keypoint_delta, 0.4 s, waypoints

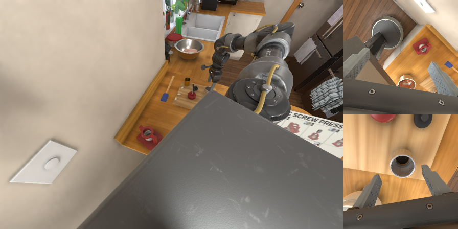R 287 593 647, 0 100 -1, -6 1 100, 75. L -253 116 34, 0 100 0, -11 0 99, 110. Base. Head -49 57. Camera 1627, 0 84 54, 100 0 0

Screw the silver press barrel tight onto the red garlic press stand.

R501570503505501501499500501 L499500499 B500500500 E501500
